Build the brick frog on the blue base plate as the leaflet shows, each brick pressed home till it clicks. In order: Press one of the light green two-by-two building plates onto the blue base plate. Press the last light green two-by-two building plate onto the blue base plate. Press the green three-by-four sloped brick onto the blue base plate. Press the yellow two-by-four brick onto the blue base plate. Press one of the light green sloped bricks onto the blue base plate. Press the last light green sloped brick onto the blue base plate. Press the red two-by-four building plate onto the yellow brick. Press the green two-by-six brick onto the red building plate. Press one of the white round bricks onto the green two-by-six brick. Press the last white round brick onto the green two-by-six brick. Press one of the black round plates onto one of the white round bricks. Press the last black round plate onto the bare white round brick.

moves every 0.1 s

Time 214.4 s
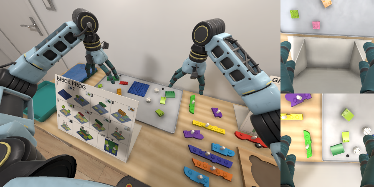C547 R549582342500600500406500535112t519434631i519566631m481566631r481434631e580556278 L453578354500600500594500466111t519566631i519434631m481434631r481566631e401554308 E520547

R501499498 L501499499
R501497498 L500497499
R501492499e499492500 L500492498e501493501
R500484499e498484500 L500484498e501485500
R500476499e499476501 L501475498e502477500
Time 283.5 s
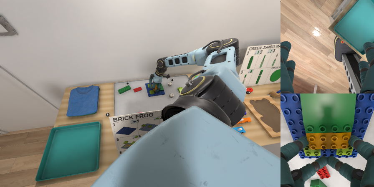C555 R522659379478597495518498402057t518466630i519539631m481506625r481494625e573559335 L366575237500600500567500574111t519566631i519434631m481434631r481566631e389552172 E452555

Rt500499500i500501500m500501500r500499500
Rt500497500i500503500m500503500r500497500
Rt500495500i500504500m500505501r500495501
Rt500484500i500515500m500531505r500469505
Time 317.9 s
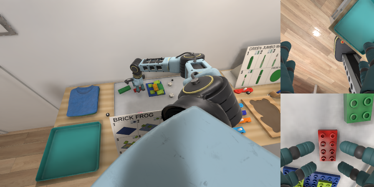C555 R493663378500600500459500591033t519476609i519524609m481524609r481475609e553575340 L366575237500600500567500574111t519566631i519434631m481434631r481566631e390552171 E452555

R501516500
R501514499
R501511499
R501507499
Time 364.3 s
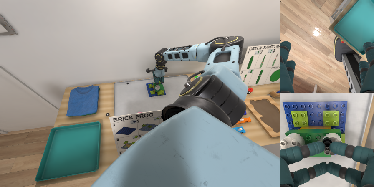C555 R530650385500600500483500599006t519489609i519511608m481506609r481494609e574556335 L366575237500600500567500574111t519566631i519434631m481434631r481566631e389552172 E452555

Rt500497500i500504500m500503500r500497500
R500499499t500494500i500506500m500505499r500495499
Rt500494501i500506501m500510500r500490500
Rt500496500i500503501
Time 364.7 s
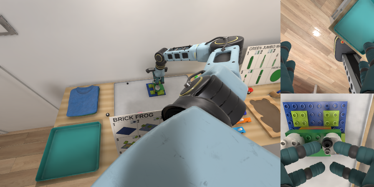C555 R530650385500600500483500599017t519483609i519517608m481513609r481487609e574556335 L366575237500600500567500574111t519566631i519434631m481434631r481566631e389552172 E452555

hold
R501498499
R501495499
R500490499
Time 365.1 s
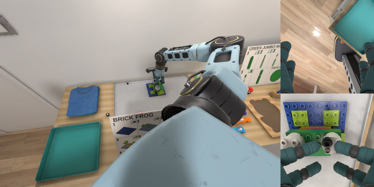C555 R530649385500600500483500599019t519482609i519517609m481517609r481483609e574556335 L366575237500600500567500574111t519566631i519434631m481434631r481566631e389552172 E452555

R497484499
R491480500501497500500
R477482501500487500500
R462488502500475500500
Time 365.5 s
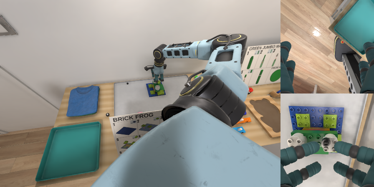C555 R525644386500600500476500597019t519482609i519517609m481517609r481483609e574554335 L366575237500600500567500574111t519566631i519434631m481434631r481566631e389552172 E452555

R450496503500463500500
R444501503500455500500
R441505502500451500500
R441508501500449500500e457533510
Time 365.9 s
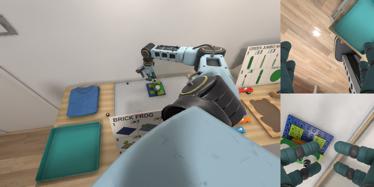C555 R507644387500600499433501574019t519482609i519517609m481517609r481483609e565566338 L366575237500600500567500574111t519566631i519434631m481434631r481566631e389552172 E452555

R443513500501449500500
R444517500501448500500
R446521500501448500500
R448524500501449500500
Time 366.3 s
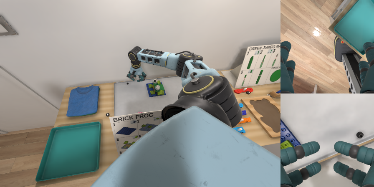C555 R489650387501600499403501525019t519482609i519517609m481517609r481483609e550576341 L366575237500600500567500574111t519566631i519434631m481434631r481566631e390552171 E452555

R451525500501454501500
R456524500501462501500
R466521500501474501500
R476517501
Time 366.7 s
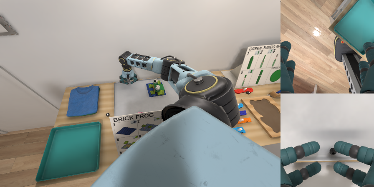C555 R475658387500600499401500484019t519482609i519517609m481517609r481483609e534581340 L366575237500600500567500574111t519566631i519434631m481434631r481566631e390552171 E452555

R487511501501494500500
hold
hold
hold
hold
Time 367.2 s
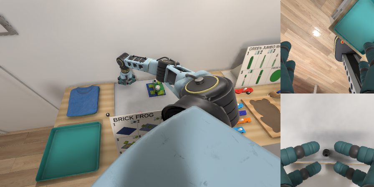C555 R473660388500600500402500481019t519482609i519517609m481517609r481483609e528582339 L366575237500600500567500574111t519566631i519434631m481434631r481566631e390552171 E452555

hold
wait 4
R502506500
R503513500
R503517500
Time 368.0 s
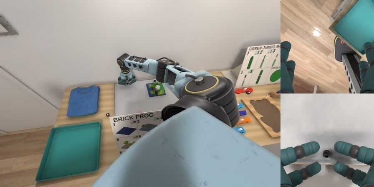C555 R473661388500600500402500481019t519482609i519517609m481517609r481483609e528582339 L366575237500600500567500574111t519566631i519434631m481434631r481566631e390552171 E452555

R503517500
R502514499
R501511499
R500507499
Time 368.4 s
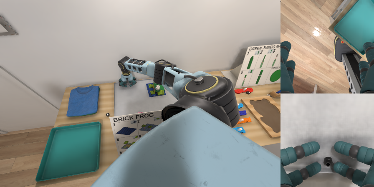C555 R474667388500600499402500481019t519482609i519517609m481517609r481483609e525584338 L366575237500600500567500574111t519566631i519434631m481434631r481566631e390552171 E452555

R500504499
hold
hold
hold
Rt500505500i500495500m500495500r500505500
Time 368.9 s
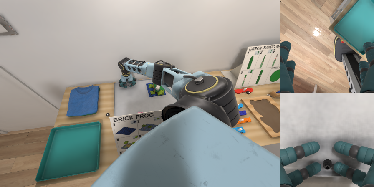C555 R473668388500600500402500481019t519482609i519517609m481517609r481483609e524584337 L366575237500600500567500574111t519566631i519434631m481434631r481566631e390552171 E452555

hold
Rt500505500i500495500m500495500r500505500
Rt500505500i500495500m500495500r500505500
Rt500505500i500495500m500500499r500499500
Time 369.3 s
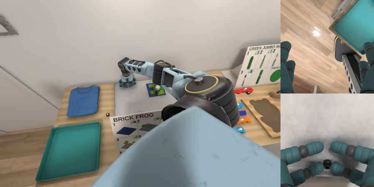C555 R473668388500600500402500481007t519489609i519512609m481512609r481488609e524584337 L366575237500600500567500574111t519566631i519434631m481434631r481566631e390552171 E452555

Rt500505500i500495500m500501500r500499500
Rt500505500i500495500
Rt500499500i500500499m500499500r500501499
Rt500500499i500498498m500496498r500504498
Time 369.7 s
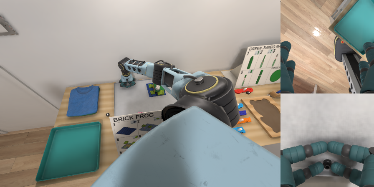C555 R473668388500600500402500481000t519493609i519507609m481513609r481487609e524584337 L366575237500600500567500574111t519566631i519434631m481434631r481566631e390552171 E452555

Rt500501498i500497497m500495497r500505497
R501499499
R501499499t500502499
R501498499t500502499i500497498m500496498r500504498
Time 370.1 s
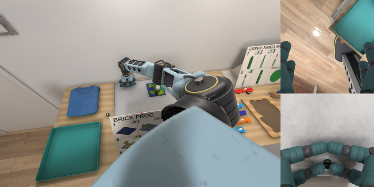C555 R473668388500600500402500481000t519493608i519506608m481511608r481489608e524584337 L366575237500600500567500574111t519566631i519434631m481434631r481566631e390552171 E452555

Rt500502499m500495498r500505498
R501497499t500503498i500496497m500495497r500506497
R501497499i500495497m500494496
R501494499r500507496
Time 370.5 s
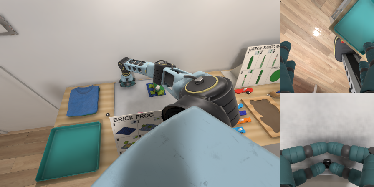C555 R473667388500600500402500481000t519494608i519506607m481511608r481489609e525584338 L366575237500600500567500574111t519566631i519434631m481434631r481566631e390552171 E452555

R500491499i500495497
R500486499
R500483500
R501483500
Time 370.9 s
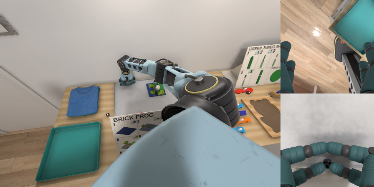C555 R473663388500600500402500481000t519494608i519505607m481511608r481489609e527583338 L366575237500600500567500574111t519566631i519434631m481434631r481566631e390552171 E452555

hold
hold
hold
hold
R502493498
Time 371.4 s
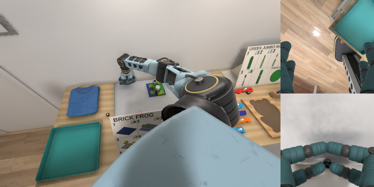C555 R473661388500600500402500481000t519494608i519505607m481511608r481489609e528582339 L366575237500600500567500574111t519566631i519434631m481434631r481566631e390552171 E452555

R505487498500498500500
R514480495500492500500
R524476492500483500500
R536473489500472500500e549482506
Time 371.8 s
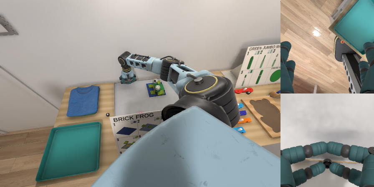C555 R477656387500600500403500474000t519494608i519505607m481511608r481489609e535581340 L366575237500600500567500574111t519566631i519434631m481434631r481566631e390552171 E452555

R545472487500462500500
R550473486499456500500
R553476484499453500500
R555479484498453500500
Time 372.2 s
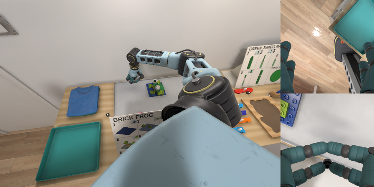C555 R491647383500600501424501435000t519494608i519505607m481511608r481489609e553572341 L366575237500600500567500574111t519566631i519434631m481434631r481566631e390552171 E452555

R557482484499452499500
R558486485499452499500
R558489485499452499500
R558492486499453500500
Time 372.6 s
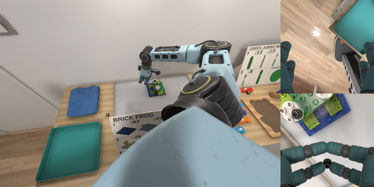C555 R509643378500600501468501405000t519494608i519505607m481511608r481489609e569560338 L366575237500600500567500574111t519566631i519434631m481434631r481566631e389552171 E452555

R558495486499455500500
R554500487499463500500
R546505488499474499500
R531511492499485499500
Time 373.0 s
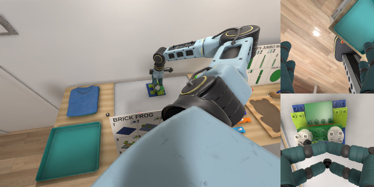C555 R527642374500600501511501401000t519494608i519505607m481511608r481489609e578546333 L366575237500600500567500574111t519566631i519434631m481434631r481566631e389552172 E452555

R517515496
R506512498
R502507499
R501502499
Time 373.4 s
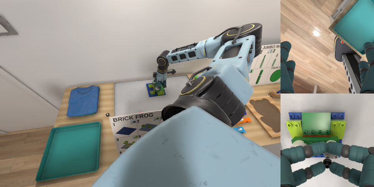C555 R531646372501600500518500402000t519494608i519505607m481511608r481489609e578546332 L366575237500600500567500574111t519566631i519434631m481434631r481566631e389552172 E452555

hold
hold
hold
R501502499
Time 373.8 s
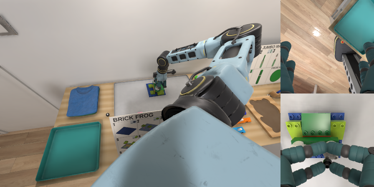C555 R531647373501600500517500402000t519494608i519505607m481511608r481489609e578546332 L366575237500600500567500574111t519566631i519434631m481434631r481566631e389552172 E452555

R502504500
R502506500
R501506500
R501505499
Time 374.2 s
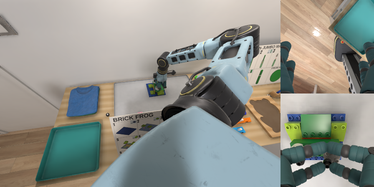C555 R532649373501600500517500402000t519494608i519505607m481511608r481489609e578547333 L366575237500600500567500574111t519566631i519434631m481434631r481566631e389552172 E452555

R501504499
hold
hold
hold
R500502500
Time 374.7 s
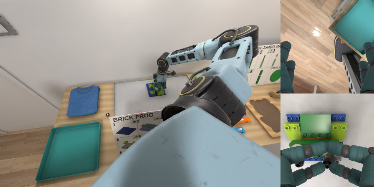C555 R532649373501600500517500402000t519494608i519505607m481511608r481489609e578548333 L366575237500600500567500574111t519566631i519434631m481434631r481566631e389552172 E452555

R500504500
R500506500
R501507499
Rm500493496
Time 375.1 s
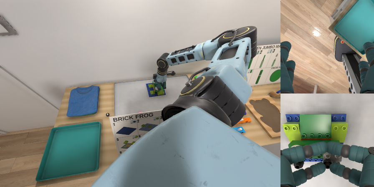C555 R532650373500600500517500402000t519494608i519505607m481511608r481490608e577549333 L366575237500600500567500574111t519566631i519434631m481434631r481566631e389552172 E452555

R501505499r500506496
hold
R501505499500500500500
hold
hold
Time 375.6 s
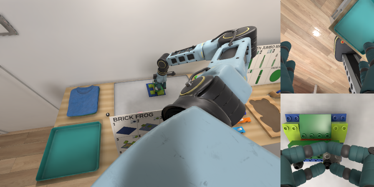C555 R532650373500600500517500401000t519494608i519505607m481511607r481489607e577548334 L366575237500600500567500574111t519566631i519434631m481434631r481566631e389552172 E452555

hold
R501502499
R501501499
R501500499
R501500500
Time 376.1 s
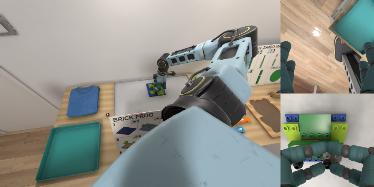C555 R532650373500600500517500401000t519494608i519505607m481511608r481489608e577548333 L366575237500600500567500574111t519566631i519434631m481434631r481566631e389552172 E452555

Rt500499499i500499498m500497498r500504498
R501500500t500493501i500506501m500502500r500498500
Rt500490501i500511501m500506501r500494501
Ri500511502m500507502r500493502
Rt500495501r500495501
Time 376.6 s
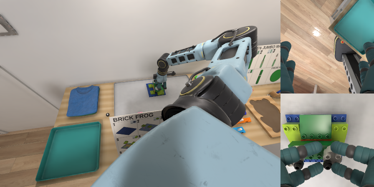C555 R532650373500600500517500401013t519485609i519514609m481515608r481485609e577548333 L366575237500600500567500574111t519566631i519434631m481434631r481566631e389552172 E452555

Rm500504501
Rm500503501
R500499499
R500495499m500502501
